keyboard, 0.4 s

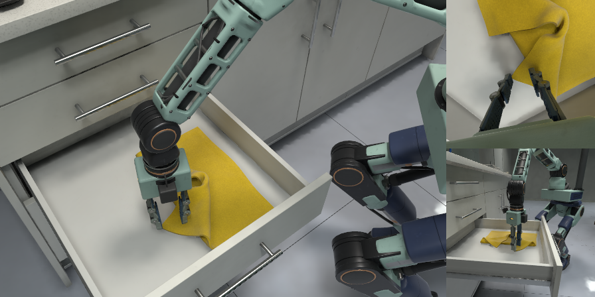R -110 793 491, 0 100 0, 96 0 27, 42. Camera 1302, 0 76 65, 100 0 0

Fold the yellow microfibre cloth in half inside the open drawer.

> f7
